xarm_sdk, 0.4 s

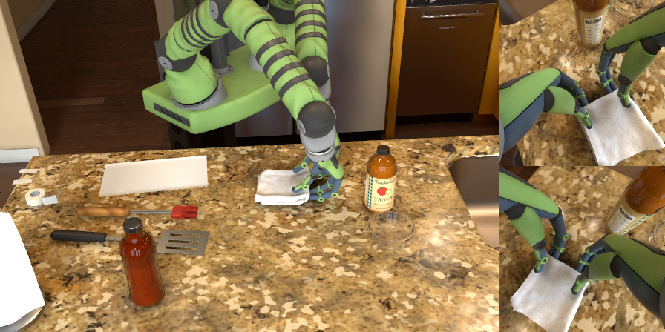R 655 -345 31, -52 -19 -83, 56 67 -50, 27, tips 14 20 147, 23 62 144, 6 62 144. L 600 -281 31, -24 -49 -84, -72 -49 49, 27, tips 15 -20 147, 23 -62 144, 6 -62 144. Camera 1411 -1212 878, -61 56 -56, 70 71 -6
right.set_servo_cartesian([655.4, -344.8, 31.1, -149.2, -13.9, 131.9])
right.set_gripper_position(192)
right.move_thumb(14.5, 20.2, 146.7)
right.move_index(22.9, 61.5, 143.8)
right.move_middle(6.4, 62.2, 143.9)
left.set_servo_cartesian([600.2, -281.2, 30.6, 149.5, -13.7, -47.9])
left.set_gripper_position(198)
left.move_thumb(14.9, -19.6, 146.6)
left.move_index(22.7, -61.9, 143.7)
left.move_middle(6.4, -62.2, 144.0)

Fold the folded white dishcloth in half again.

right.set_servo_cartesian([665.1, -340.3, 75.7, -154.8, -13.9, 133.3])
right.set_gripper_position(236)
right.move_thumb(14.4, 17.0, 146.7)
right.move_index(22.9, 64.8, 143.8)
right.move_middle(6.4, 64.4, 143.9)
left.set_servo_cartesian([594.8, -242.5, 90.8, 155.5, -12.4, -53.0])
left.set_gripper_position(200)
left.move_thumb(15.0, -19.6, 146.6)
left.move_middle(6.4, -62.3, 143.9)
